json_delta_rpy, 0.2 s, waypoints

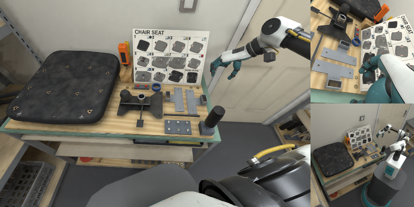R 426 -488 207, 0 -1 -100, 68 73 -1, 57, tips 15 11 124, 23 83 125, 6 82 125, -10 40 66, -21 39 60. Base. Head -20 50. Camera 90 -32 610, 56 -22 -80, -34 -94 2

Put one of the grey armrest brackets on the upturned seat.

{"arm": {"position": {"x": -1.6, "y": 6.3, "z": -6.7}, "rotation": {"roll": 0.6, "pitch": 0.2, "yaw": 1.0}, "grip": 0.60, "thumb": {"thumb_x": 0.1, "thumb_y": -0.3, "thumb_z": 0.0}, "index": {"index_x": -0.2, "index_y": -0.3, "index_z": 0.0}, "middle": {"middle_x": 0.0, "middle_y": 0.2, "middle_z": 0.0}, "ring": {"ring_x": -0.1, "ring_y": 0.2, "ring_z": 0.4}, "little": {"little_x": 0.3, "little_y": 0.2, "little_z": 0.6}}, "base": {"forward": 0.0, "left": 0.1, "turn_left": 0.0}}
